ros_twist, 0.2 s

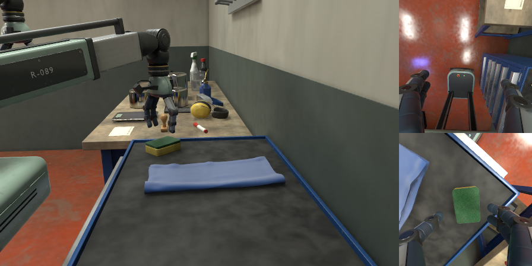R 487 -495 85, 0 -1 -100, 77 64 -1, 80, tips 0 -49 145, 12 48 147, -12 48 146. L 611 -53 242, 0 0 -100, 0 -100 0, 126, tips 0 75 145, 12 -74 147, -12 -74 147. Camera -450 -571 335, 96 -4 -29, -4 -100 -2

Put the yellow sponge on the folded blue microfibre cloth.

right_twist: {linear: {x: 0.003, y: -0.001, z: 0.000}, angular: {x: 0.02, y: 0.00, z: 0.02}}
right_gripper: {position: 0.080}
right_thumb: {thumb_x: 0.000, thumb_y: 0.000, thumb_z: 0.000}
right_index: {index_x: 0.000, index_y: 0.000, index_z: 0.000}
right_middle: {middle_x: 0.000, middle_y: 0.000, middle_z: 0.000}
left_twist: {linear: {x: 0.000, y: 0.000, z: 0.000}, angular: {x: 0.00, y: 0.00, z: 0.00}}
left_gripper: {position: 0.126}
left_thumb: {thumb_x: 0.000, thumb_y: 0.000, thumb_z: 0.000}
left_index: {index_x: 0.000, index_y: 0.000, index_z: 0.000}
left_middle: {middle_x: 0.000, middle_y: 0.000, middle_z: 0.000}
